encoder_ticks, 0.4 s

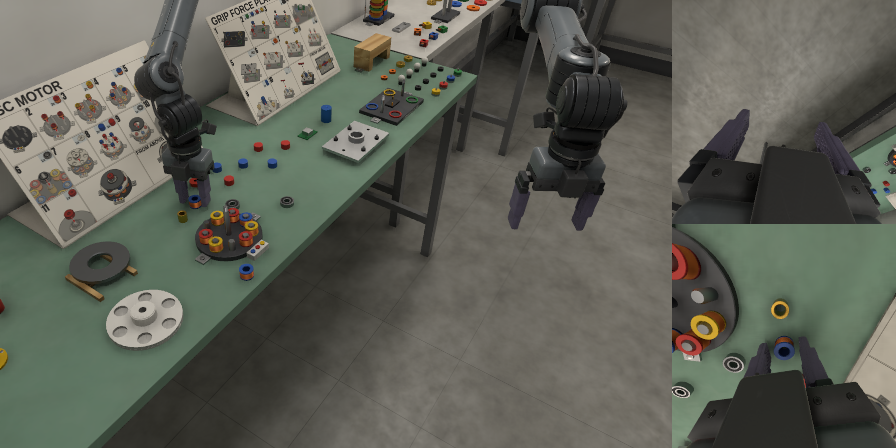R joints -9 41 -12 66 -47 -34 66, 273 -481 22, 0 0 -100, -22 -98 0, 42. L joints 25 -4 -8 69 0 -94 8, 570 169 228, 0 0 -100, 0 -100 0, 94. Torso joints 693. Base. Camera 1244 -185 788, -76 2 -65, 0 100 3
1949,2510,1911,2796,1517,1657,2798,42,2333,2008,1962,2830,2052,979,2140,94,693,0,0,2048

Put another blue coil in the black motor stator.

1949,2510,1911,2796,1517,1657,2798,20,2333,2008,1962,2829,2052,979,2140,94,693,0,0,2048
